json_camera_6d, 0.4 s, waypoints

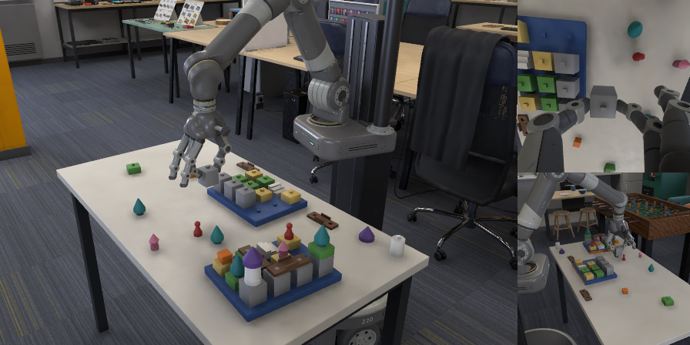R -148 -12 1318, -1 91 41, -78 25 -58, 38, tips 0 -33 175, 30 94 177, 0 28 178, -30 95 176. Base. Camera 684, 0 -91 -42
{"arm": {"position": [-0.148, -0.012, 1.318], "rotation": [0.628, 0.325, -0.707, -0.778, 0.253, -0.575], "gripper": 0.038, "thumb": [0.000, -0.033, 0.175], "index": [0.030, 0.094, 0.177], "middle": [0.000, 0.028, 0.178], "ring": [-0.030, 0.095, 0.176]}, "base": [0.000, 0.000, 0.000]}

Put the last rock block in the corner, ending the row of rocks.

{"arm": {"position": [-0.015, 0.007, 1.285], "rotation": [0.611, 0.329, -0.720, -0.792, 0.247, -0.559], "gripper": 0.023, "thumb": [0.000, -0.019, 0.172], "index": [0.030, 0.094, 0.177], "middle": [0.000, 0.009, 0.171], "ring": [-0.030, 0.095, 0.176]}, "base": [0.000, 0.000, 0.000]}
